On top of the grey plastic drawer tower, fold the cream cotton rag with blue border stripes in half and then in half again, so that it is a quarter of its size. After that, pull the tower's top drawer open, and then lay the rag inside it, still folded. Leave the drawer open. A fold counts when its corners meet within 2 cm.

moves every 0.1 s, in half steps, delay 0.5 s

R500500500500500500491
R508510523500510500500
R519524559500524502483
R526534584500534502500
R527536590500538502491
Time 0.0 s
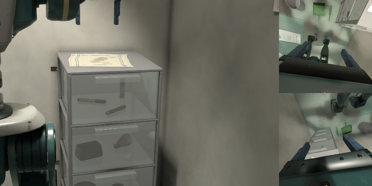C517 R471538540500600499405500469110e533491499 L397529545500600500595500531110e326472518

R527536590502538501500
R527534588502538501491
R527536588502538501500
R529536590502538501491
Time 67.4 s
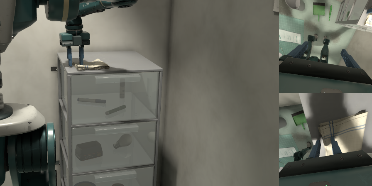C517 R442588611504600502591496541034e490513558 L397529545500600500595499531110e326472518

R507500502
R507500502
R505502503
hold
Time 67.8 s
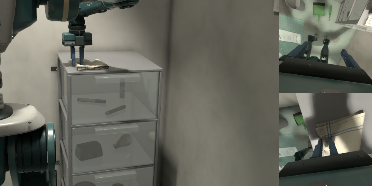C517 R443588612501600501591499541017e491514557 L397529545500600500595500531110e326472518

hold
hold
hold
hold
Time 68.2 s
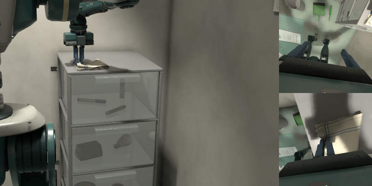C517 R445588612501600501591499541009e491514557 L397529545501600500595499531110e326472518

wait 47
R500498500501500498500
R504484501506500484500
R507470502512500472500
R505466505514500467495
R505470505516500465500
R505476505515500463500
R503478503515500463500
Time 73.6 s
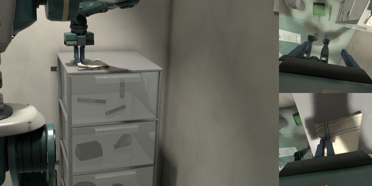C517 R445588613502600501591498541008e491513557 L397529545500600500595500531110e326472518

R503480503516500465500
R503484503514500465500
R503484505514502465500
R503484505514502467500
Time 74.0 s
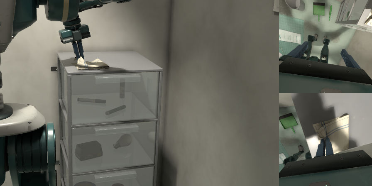C517 R447582613524596511588473540004e487509559 L397529545500600500595500531110e326472518

R502490501509500479500
hold
R500500500
R500502500500500500500
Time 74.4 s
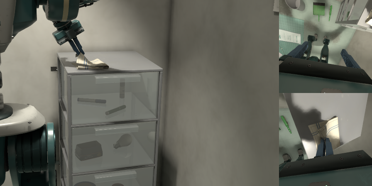C517 R447577614548585522577447535004e480507562 L397529545500600500595500531110e326472518

R498502500501500498500
R498504500505500486500
R496504501510500475500
R494506501513500470500
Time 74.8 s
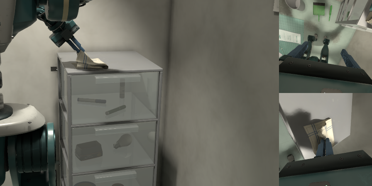C517 R448575615561574527568433530004e474507563 L397529545500600500595500531110e326472518

R495506503515500469500
R495506503514500467500
R494506501512500468500
R490510502512500472500
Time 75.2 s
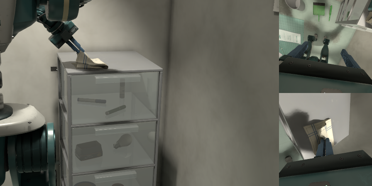C517 R448576615566570529563428529004e472507563 L397529545500600500595500531110e326472518

R488516503511500479500
R488520503507500486500
R490522502504498491500
R494524501
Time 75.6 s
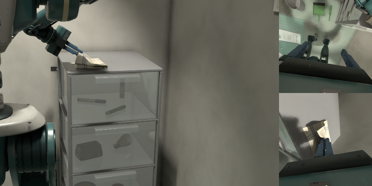C517 R446577616580549535545413520004e461511565 L397529545500600500595500531110e326472518

R498524499
R500514500
R500506500
hold
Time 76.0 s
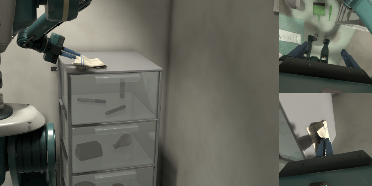C517 R444580617586535538532406514004e451518564 L397529545500600500595500531110e326472518

hold
R502494500512506507500
R504488499524512514500
R504484501529516517500
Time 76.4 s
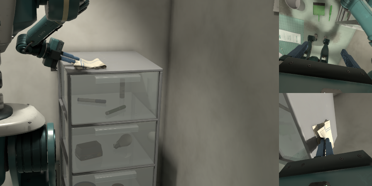C517 R444584617586534539531406514004e448521563 L397529545500600500595500531110e326472518

R504484499529516517500
R504484499529514517500
R504486501531514517500
R504486501532514519500
R504486499529514517500
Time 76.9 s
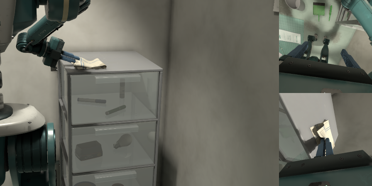C517 R444583616585535538537407504004e450521563 L397529545501600500595499531110e326472518

R502490500517508510500
hold
R500500500
hold
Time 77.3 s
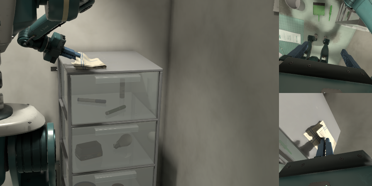C517 R445580616584539537548415480004e453519564 L397529545501600500595499531110e326472518

R500502500502502500500
R496510501508508498500
R494518501516512496500
R494520501516512496500
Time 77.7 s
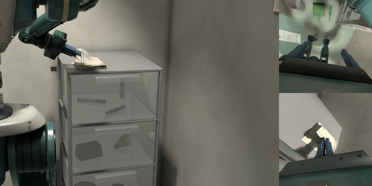C517 R445578616583541538553422466004e456517564 L397529545501600500595499531110e326472518

R494520501512510497500
R496520501508504498500
R498518499504500499514
R501508498500500500508
R503500497500500500505
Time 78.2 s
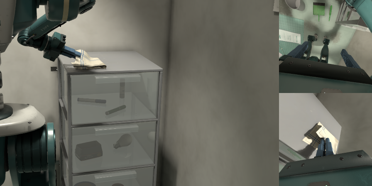C517 R445580616586537536550424459004e453520563 L397529545500600500595500531110e326472518

R503498497
R501494498
R490492494
R477490489
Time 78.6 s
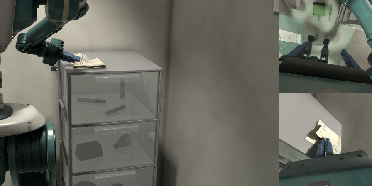C517 R444584617588534534547426452009e448525562 L397529545500600500595500531110e326472518

R464486487
R461484485499500502500
R473482490488494509503
R491480498480488518500
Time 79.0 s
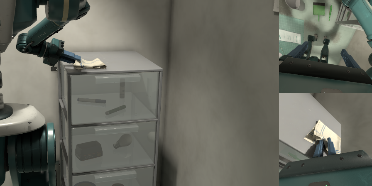C517 R444583616588534534547426452014e449524562 L397529545500600500595500531110e326472518

R502480501477484522500
R502484500475484523500
R501488498474484521500
R501492498474482521503e548466502
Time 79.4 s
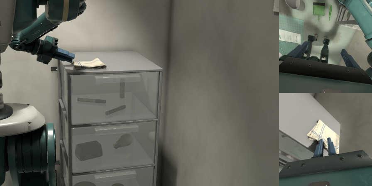C517 R438580613587535534548426453014e446523562 L397529545501600500595500531110e326472518

R503494497475482523500
R503494495475484523500
R503496495474484521500
R503496497476484520500
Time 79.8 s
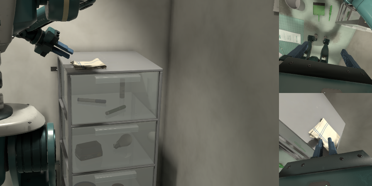C517 R437577613577552536562428471017e456516564 L397529545501600500595499531110e326472518

R505496497477484522500
R505496495475484523504
R505498495475484523500
R505498495474484521503
